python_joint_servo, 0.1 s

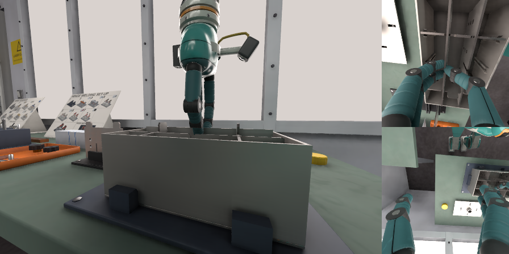R joints 5 134 68 109 -38 104 152, 318 -215 294, 0 0 -100, 0 100 0, 126, tips 0 -75 146, 12 74 147, -12 74 147. L joints 142 55 -92 120 -71 77 -94, 400 46 97, 9 1 -100, -99 11 -9, 0, tips 0 6 144, 12 -7 146, -12 -8 146. Torso joints 377. Base. Head 11 4. Camera 185 18 116, 98 19 -8, 19 -98 0
right.servo_j([0.095, 2.340, 1.185, 1.905, -0.666, 1.823, 2.650])
right.gripper.move(0.126)
right.move_thumb(0.000, -0.075, 0.146)
right.move_index(0.012, 0.074, 0.147)
right.move_middle(-0.012, 0.074, 0.147)
left.servo_j([2.477, 0.962, -1.606, 2.103, -1.234, 1.340, -1.649])
left.gripper.move(0.000)
left.move_thumb(0.000, 0.006, 0.144)
left.move_index(0.012, -0.007, 0.146)
left.move_middle(-0.012, -0.008, 0.146)
torso.move(0.377)
base.move(0.000, 0.000, 0.000)
head.move(0.193, 0.078)

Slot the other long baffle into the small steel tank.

left.servo_j([2.466, 0.958, -1.611, 2.109, -1.250, 1.332, -1.641])
left.move_thumb(0.000, -0.019, 0.128)
left.move_index(0.012, 0.015, 0.135)
left.move_middle(-0.012, 0.016, 0.133)
